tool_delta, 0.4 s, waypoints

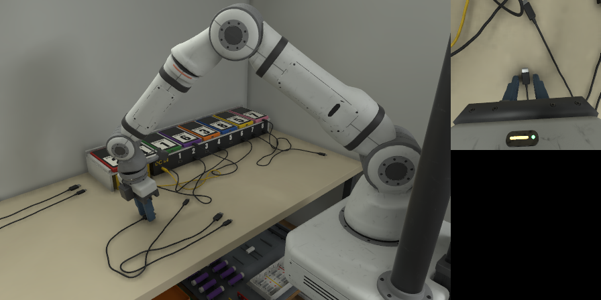R -209 584 841, 13 98 12, 70 0 -72, 28. Base. Camera 600, 0 43 90, 100 0 0

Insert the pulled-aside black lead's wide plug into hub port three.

R499500502500500501472 B500500500
